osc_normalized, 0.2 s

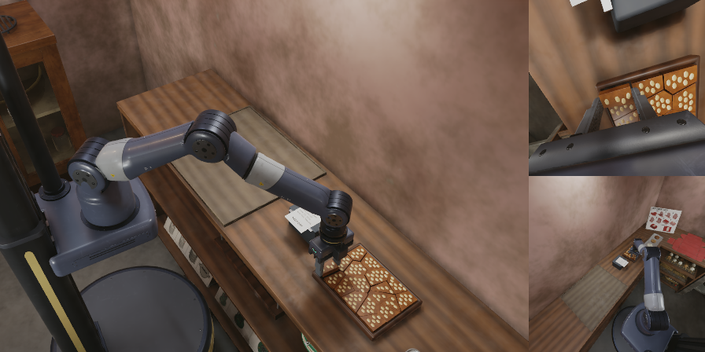R 509 -438 50, 0 -1 -100, 100 9 0, 50. Base. Camera -22 -1029 1130, 36 63 -69, 87 -49 0

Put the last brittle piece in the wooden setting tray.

[-0.002, -0.004, -0.009, 0.000, 0.000, 0.000, 0.17, 0.000, 0.000, 0.000]
